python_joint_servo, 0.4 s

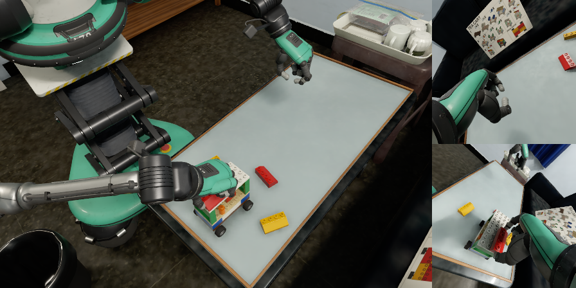R joints 82 27 -71 86 88 -61 -44, 552 34 149, -1 3 -100, -4 100 3, 38, tips 15 10 124, 15 83 125, 6 45 63, -10 43 56, -22 42 51. L joints -25 50 39 132 44 -61 26, 439 421 173, 0 0 -100, -98 -19 0, 6, tips 18 -32 106, 18 -62 108, 6 -43 74, -10 -40 66, -22 -39 60. Torso joints 58. Camera 837 -145 699, -54 38 -76, 65 76 -8
right.servo_j([1.427, 0.470, -1.248, 1.508, 1.527, -1.060, -0.773])
right.gripper.move(0.038)
right.move_thumb(0.015, 0.010, 0.124)
right.move_index(0.015, 0.083, 0.125)
right.move_middle(0.006, 0.045, 0.063)
right.move_ring(-0.010, 0.043, 0.056)
right.move_little(-0.022, 0.042, 0.051)
left.servo_j([-0.435, 0.866, 0.680, 2.296, 0.774, -1.059, 0.456])
left.gripper.move(0.006)
left.move_thumb(0.018, -0.032, 0.106)
left.move_index(0.018, -0.062, 0.108)
left.move_middle(0.006, -0.043, 0.074)
left.move_ring(-0.010, -0.040, 0.066)
left.move_little(-0.022, -0.039, 0.060)
torso.move(0.058)

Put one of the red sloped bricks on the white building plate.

right.servo_j([1.424, 0.469, -1.247, 1.507, 1.529, -1.059, -0.776])
right.gripper.move(0.042)
right.move_thumb(0.015, 0.007, 0.124)
right.move_index(0.015, 0.086, 0.125)
right.move_middle(0.006, 0.044, 0.063)
right.move_ring(-0.011, 0.043, 0.056)
right.move_little(-0.021, 0.041, 0.051)
left.servo_j([-0.366, 0.852, 0.332, 2.441, 0.445, -1.075, 0.661])
left.move_thumb(0.018, -0.031, 0.106)
left.move_middle(0.006, -0.043, 0.075)
left.move_ring(-0.010, -0.040, 0.065)
left.move_little(-0.021, -0.039, 0.060)
